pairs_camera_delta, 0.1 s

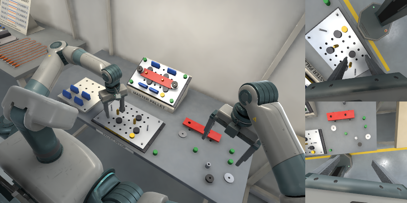R 243 166 653, -9 70 71, 69 55 -46, 128. L -202 60 987, -9 70 71, -84 33 -44, 70. Base. Camera 867, 9 -70 -71

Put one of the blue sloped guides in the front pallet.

R: position x=+0 y=+0 z=+0 rotation rx=+0.0 ry=+0.0 rz=+0.0 | L: position x=-40 y=-28 z=+22 rotation rx=+2.3 ry=-17.6 rz=-17.6 | base forward=+0 left=+0 turn_left=+0.0
